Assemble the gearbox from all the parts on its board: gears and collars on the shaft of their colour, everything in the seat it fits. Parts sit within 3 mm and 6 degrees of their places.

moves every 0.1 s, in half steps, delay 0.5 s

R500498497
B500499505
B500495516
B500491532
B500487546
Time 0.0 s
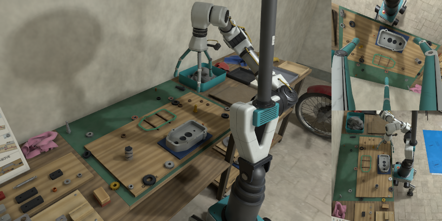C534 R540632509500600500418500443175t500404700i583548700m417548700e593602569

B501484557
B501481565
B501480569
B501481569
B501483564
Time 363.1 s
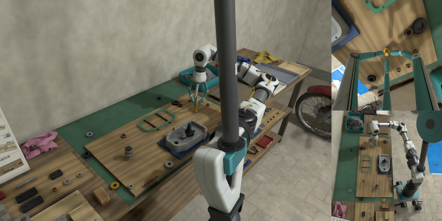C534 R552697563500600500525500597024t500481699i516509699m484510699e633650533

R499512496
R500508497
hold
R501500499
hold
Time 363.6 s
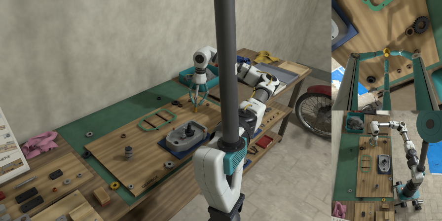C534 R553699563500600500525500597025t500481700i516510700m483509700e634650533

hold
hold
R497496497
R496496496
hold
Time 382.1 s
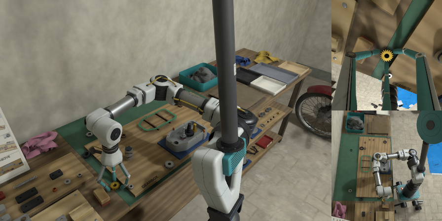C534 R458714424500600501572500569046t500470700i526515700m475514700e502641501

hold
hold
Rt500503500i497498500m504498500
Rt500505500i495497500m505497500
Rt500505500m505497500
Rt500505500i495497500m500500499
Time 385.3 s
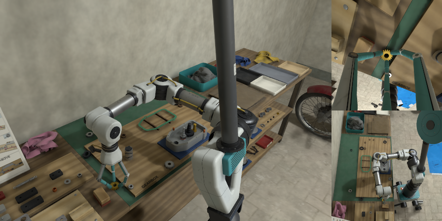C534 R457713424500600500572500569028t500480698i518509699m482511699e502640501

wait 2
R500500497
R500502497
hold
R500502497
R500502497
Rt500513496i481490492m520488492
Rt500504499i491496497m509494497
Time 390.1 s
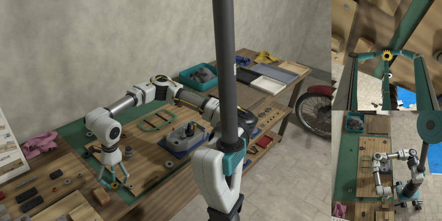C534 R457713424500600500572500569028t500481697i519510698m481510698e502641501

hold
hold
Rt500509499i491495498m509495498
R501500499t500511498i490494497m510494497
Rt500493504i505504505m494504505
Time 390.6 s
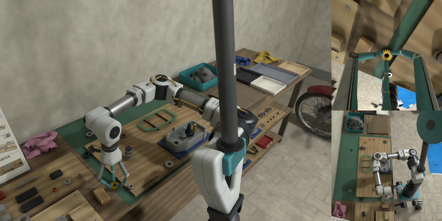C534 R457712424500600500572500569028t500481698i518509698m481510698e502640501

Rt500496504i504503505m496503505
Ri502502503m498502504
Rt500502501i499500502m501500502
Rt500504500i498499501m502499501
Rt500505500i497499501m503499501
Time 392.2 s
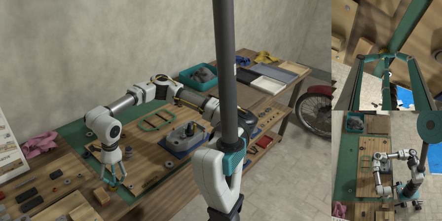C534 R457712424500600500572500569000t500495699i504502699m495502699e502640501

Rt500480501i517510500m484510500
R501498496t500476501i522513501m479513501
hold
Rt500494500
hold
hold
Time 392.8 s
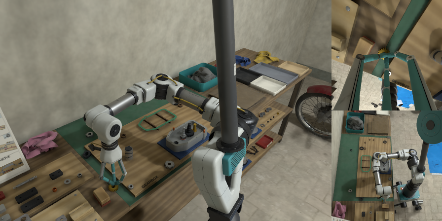C534 R457711424500600500572500569000t500493699i505502699m495502699e502639501

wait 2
R500498497500506500500
R500498497500514500500
R499498496500526500500
R499498496500536500500
R500498494500542500500
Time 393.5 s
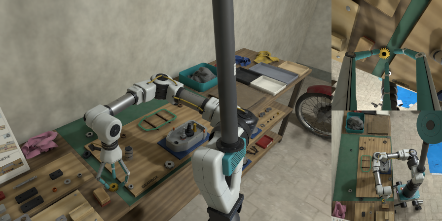C534 R457711424500600500572500569048t500470700i526515700m474515700e502639501

R499498493500544500500
R497498492500544500500
R496500490500544500500
R497500489500536500500
R497500489500526500500
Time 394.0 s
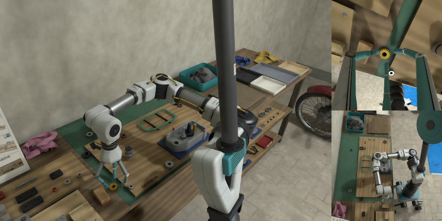C534 R457711424500600500580500559048t500470700i526515700m474515700e502639501

R497500492500514500500
hold
hold
hold
hold
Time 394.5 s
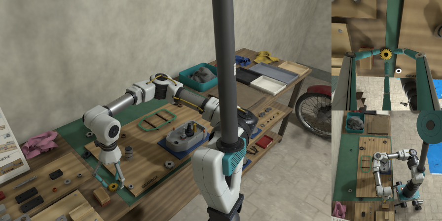C534 R456711423500600500595500530048t500470700i526515700m474515700e502638500

R501502499
R501506499
R501510499
R500510497
R497510497
R496506501
R493502504
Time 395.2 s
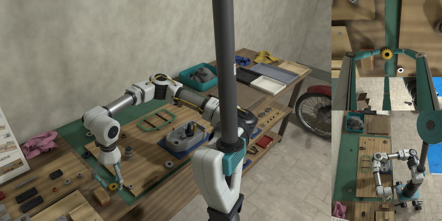C534 R456711422500600500597500526048t500470700i526515700m474515700e501638499

R492500508
R490500507
R490500507
R490500507
R490498507m501499500
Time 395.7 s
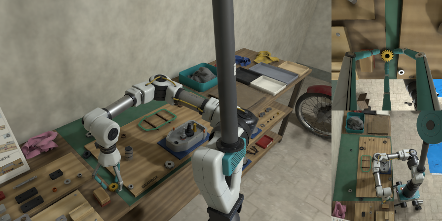C534 R456713422500600500597500526048t500470700i526515700m474515700e501640499

R489498506
R489498506
R490498504m502499499
R492498503
R493500501
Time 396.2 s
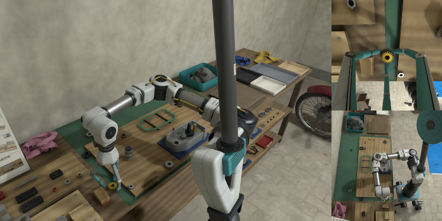C534 R453713424500600500597500526048t500470700i526515700m473516700e501640500

R496500501
hold
hold
hold
R500498497
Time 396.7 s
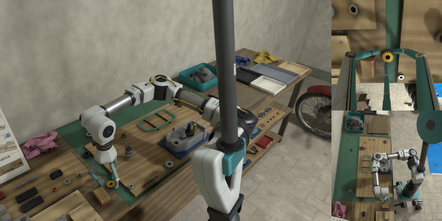C534 R451713426500600500597500526047t500470700i526515700m475515699e501640500

Rm500500501
R500498497500496500500
R503498497500488500500
R506498497500476500500
R508498497501466501500
R508500497501462501500
R508500497500464500500
R507502499500474500500
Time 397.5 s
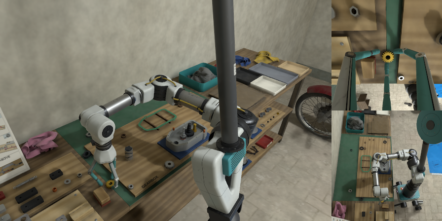C534 R451713426500600500597500526048t500470700i526515700m474515700e501640500

R504504499
R503504497500494500500
hold
R500502497
hold
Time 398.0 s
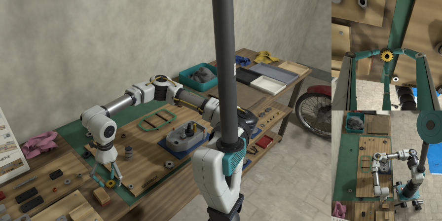C534 R452713426500600500588500547047t500470700i526515700m474515700e502641501

hold
hold
Rt500505500i495497500m505497500
hold
Rt500505500i495497500m505497500
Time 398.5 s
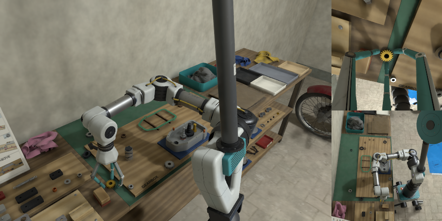C534 R453714426500600500585500552047t500470700i526515700m474515700e502641501

Rt500501500i495497500m501499500
Rt500507498i491494497m510495497
Rt500514495i482489493m519489493
Rt500520494i475485490m526485490
Ri474485490m525487490
Rt500517495m524488491
Rt500514496i478488492m521491493
Rt500511497i482490494m517493495
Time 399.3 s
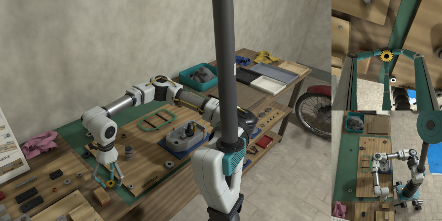C534 R453714426500600500585500552038t500474700i522513700m478512700e502641501

Ri481489494
hold
Ri481489493m518493494
hold
hold
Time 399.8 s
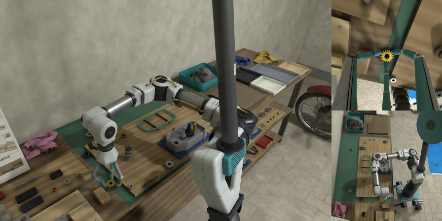C534 R453715426500600500585500552034t500477698i522513699m480510699e502642501

R500496497
R499494499
R499492499m518494494
R501490499
R501490499
R501490496
R501490496
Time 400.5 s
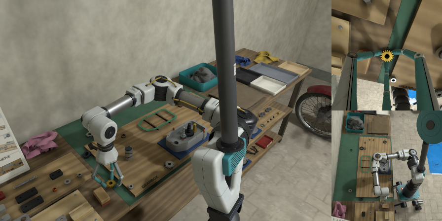C534 R453715426500600500585500552035t500477698i522513699m480511699e502642501

R501492496i478488492m518493494
Rt500513496i475487491m521492493
R501496499t500515496i473486490m523490492
Rt500516495i472485489m524490491
hold
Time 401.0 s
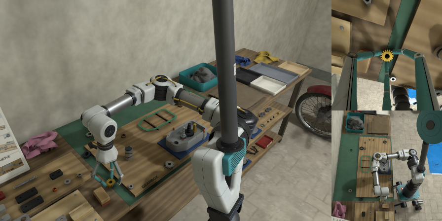C534 R453713426500600500585500552035t500477698i523513699m481512699e502641501

Ri473485490
hold
R501494499
R503488500
R503478503
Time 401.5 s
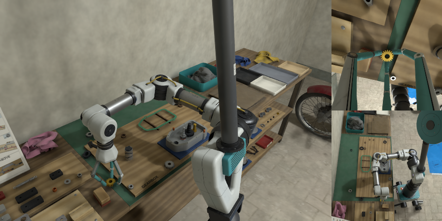C534 R453712426500600500585500552034t500478698i522513699m481511699e502640501

R506466506
R511454511
R518442518500504500500
R525438525501508501500
R533444532501512499500t501515496i472486489m525491491
R538448538501514499500
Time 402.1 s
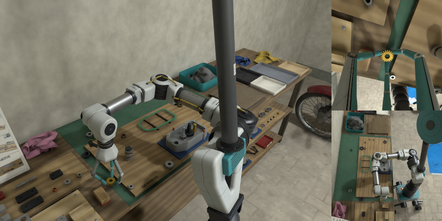C534 R453711427500600500585500552034t500478698i522513699m481512699e502640501

R540452542501516499500
R544452544500516500500
R544452544500518500500
R545454545500518500500e547474544
R547456547501518499500t501514496
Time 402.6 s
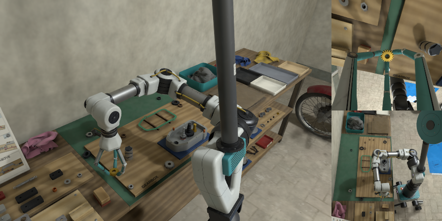C534 R456701430499600500587501550034t500478698i522513699m481512699e506634506

R547462547501518499500
R550468547501516499500t501514496i474484490m522490492
R552478547501516499500
R555486547501516499500
R557492548501518499500
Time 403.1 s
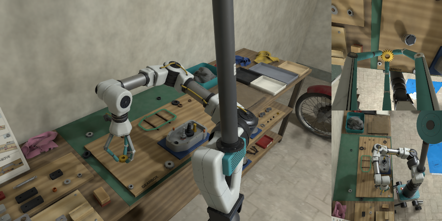C534 R466690441499600500593501538034t500478698i522514699m481512699e515629515

R558494547500518497500
R559494548500518497500
R559494548500518497500t501514496i475483489m521489492
R559494548501518499500
R561494547501516499500e575504538
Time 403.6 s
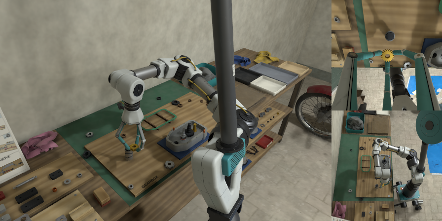C534 R475685450499600500596500527033t500478698i521514699m483512699e527626524

R561494547501516499500e579504537
R561494547501518499500
R561496547501518499500
R561496549501518499500
R561496549501516499500t501515496i475483490m520490493
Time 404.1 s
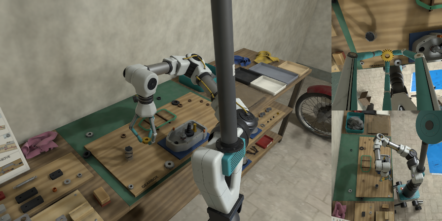C534 R489684462500600500599500513033t500478698i521514699m483512699e540627533

R559496548500516497500
R558498547500516497500
R558498547501518499500
R559496548500518500500
R561494549500518500500t501515496i476482490e600518510
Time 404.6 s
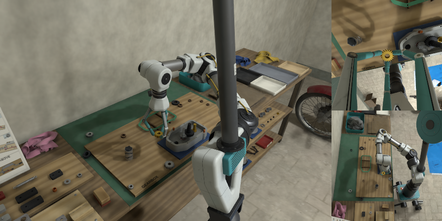C534 R502683473501600500600499500032t500477698i520514699m483512699e557628540

R562494548501516499500e600518507
R562496545501516499500e598520501
R561496544501518499500t501516496m519491494e596520497
R558494544501518499500
R558496547500518497500
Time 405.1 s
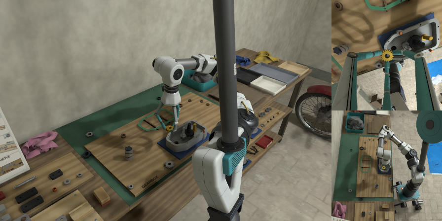C534 R514683484501600500599499488033t500477698i520514699m483512699e575632544

R557496548500516497500
R559498548501516499500
R558500549501516499500t501516495m518490493
R552506547501516499500t501516495
R545516540501514499500t501516496i476482490
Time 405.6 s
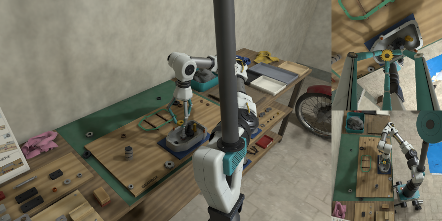C534 R528683494501600500597499475032t500477699i521513699m483511699e596635545

R537526528501510499500t501517496
R525534517t501517496
R517534508t501517495m517491494
R508530503
R506524500
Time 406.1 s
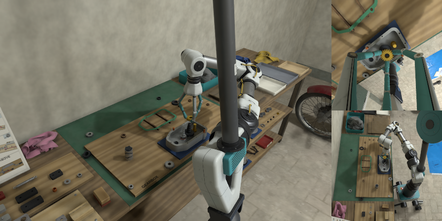C534 R540683505502600500593498464032t500477698i521512699m483511699e614641541

R503518497
R501510499
R501504499
hold
Rt501517495m516490494
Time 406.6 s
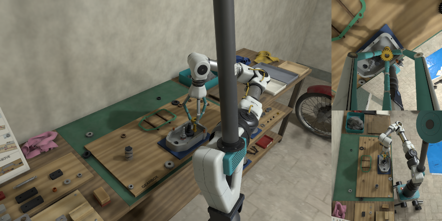C534 R545690510503600500591497460032t500476699i521512699m483511699e623646538

hold
Rt501517495
Rt501517495
Rt501517495
Rt501517495
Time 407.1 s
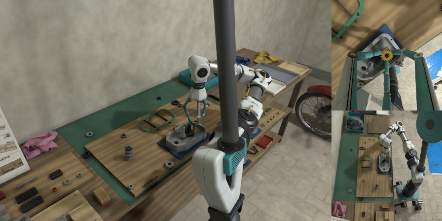C534 R546693510503600500591497460032t500476699i521512699m483511699e624646537

Rt501517495
Rt501517495
R499496496t501517494m516490494
Rt501518494
Rt501517495i477482490
Rt501517495
Rt501517495m515490494
Rt501517495
Rt501517495
R500498497500502500500t501517495
R501498496t501518495i477481490
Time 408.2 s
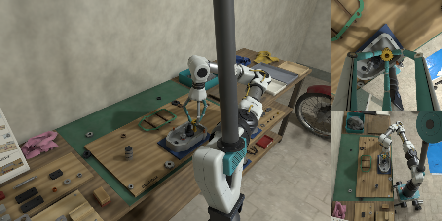C534 R546693510503600500591497460032t500476698i521512699m483511699e624646538

R500498494500504503500t501518495m515490495
R500500494501506504500t501518495
R501500493503508503500t501517495
R501502493501508501500t501517495
R501500493501506501500t501518495
R500500494t501518495
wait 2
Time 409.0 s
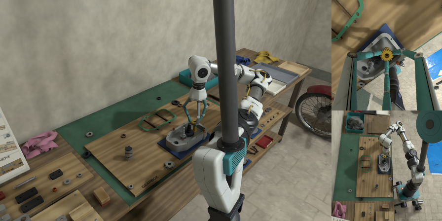C534 R546693510502600500591498458032t500476698i521512699m483511699e625647537

hold
hold
R501498496
hold
R501500496
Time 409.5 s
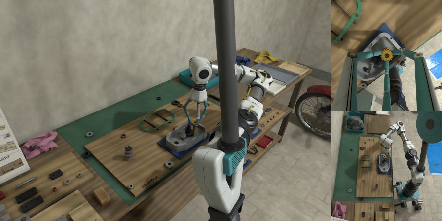C534 R546694509501600501589500454032t500476698i521512699m483511699e626647537

hold
R501502499
hold
R500502497
R499502496t501518495i478480490m514489495
R500502494
hold
R500500497
hold
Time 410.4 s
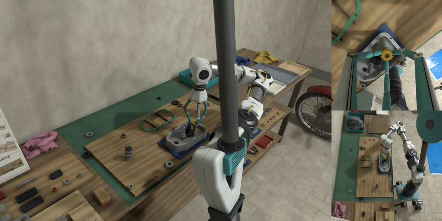C534 R546694509501600501589500454032t500476698i521512699m483511699e626647537

hold
hold
hold
R500498497
R500500497
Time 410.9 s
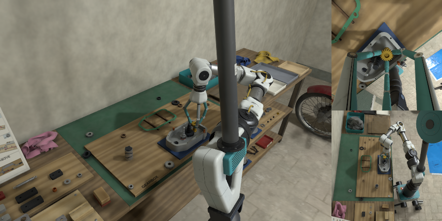C534 R546695509501600501589500454032t500476699i521511698m483510699e626647537

R500502494500502500500
hold
R499500496
hold
R500498497
R501500496
R501502496
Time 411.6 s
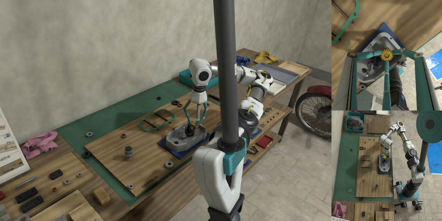C534 R546696509501600501589500454032t500476699i521511698m483510699e626647537

R501504496
R501506499
R501508499
R499510499
R499510499t501518494m513489495
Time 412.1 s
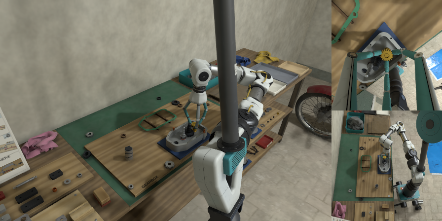C534 R546696509501600501588500453032t500476699i521511698m483510699e626647537

R499508499t501518494
R500506497t501518494
Rt501519495
hold
hold
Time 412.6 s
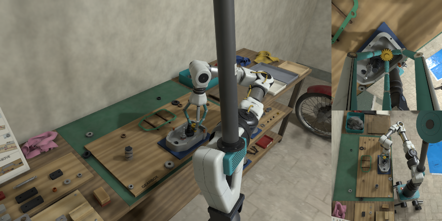C534 R546699509501600501588500453032t500476699i521511698m483510699e627648536

R500498497
R500500497
hold
R500500494t501519494i479480490m513490495
R500502494t501519494
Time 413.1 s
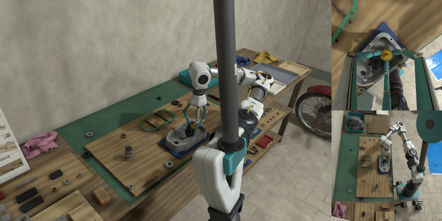C534 R546700509501600501588500453032t500476698i521511698m482510699e627648536

R500502494t501519495
R499502496
hold
R500500497
hold
hold
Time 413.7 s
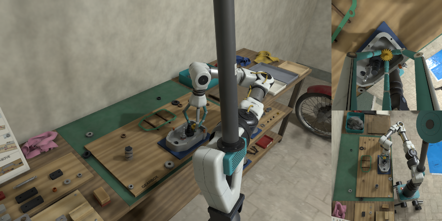C534 R546701509501600501588500453032t500475698i521511698m482509699e628648536

hold
Rt501514496i484485494m509492497
Rt500505499i494495498m503497499
Rt500499500i501500500m499500500
Rt500499500i501500500m499501500
Rt500499500i501500500m498501500
hold
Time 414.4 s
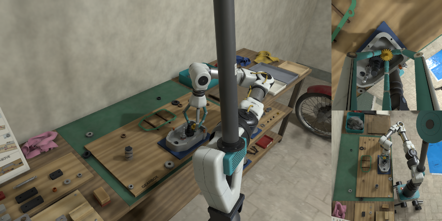C534 R546701509501600501588500453032t500475699i521510698m483509699e628649536

hold
hold
Ri499499499
hold
Rt500500499i498499499
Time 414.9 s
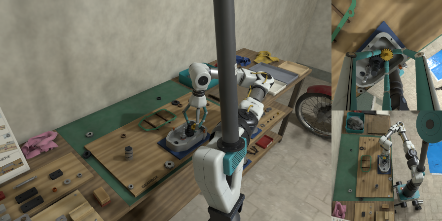C534 R546701509501600501588500453038t500473699i524512699m481511699e628649536

hold
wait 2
R500496497
R500494497t500500501
R501490499
R501488499t500499501m499500500
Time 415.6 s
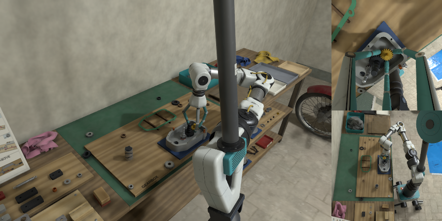C534 R546701509501600501588500453039t500472698i524512698m480511699e628649536

R503488500t500501500i500500501m496502500
R501488501t500499500i502502501m495504500
R501488499i503503501m496503500
R501488499
R501488496t500499500m499501500
hold
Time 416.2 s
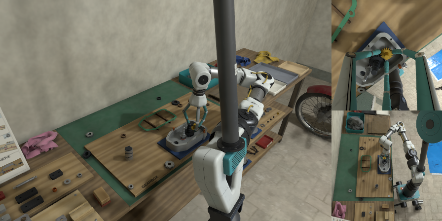C534 R546700509501600501588500453038t500472699i523512698m480511699e628648536

hold
hold
hold
R500488497t500499500i501501500m499500500
R500476497t500498500i502502500m498501500
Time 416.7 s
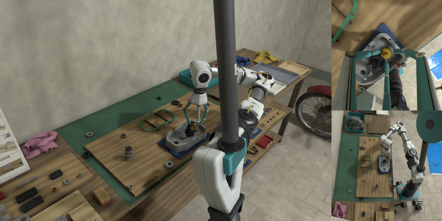C534 R546698510501600501588500453046t500470699i526514699m475515699e628648536

R499460499
R497448506t500498500i502501500m498501500
R490448524500502500500
R485454547500506500500t500498500m498501500
R477472574500510500500
R473486592500512500500i501501500e500496500
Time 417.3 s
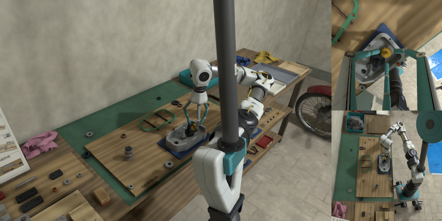C534 R546696510501600501588500453050t500469699i527516699m473516699e627648536

R470496603500512500500
R470500606501512501500t500499500i502501500m499501500
R469506605501512501500
R466510602503514500500t500498500m499501500
R466508602503514500500
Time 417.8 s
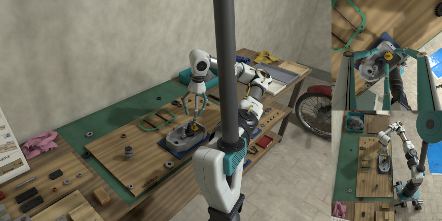C534 R544688517500600500587500451054t500466699i528516699m471517699e625646537

R468506603503514500500i501501500m499500500
R470504603501512501500e472492511
R470504603501512501500t500499500i502501500m498501500
R468506603503512503500
R466514602504512501500
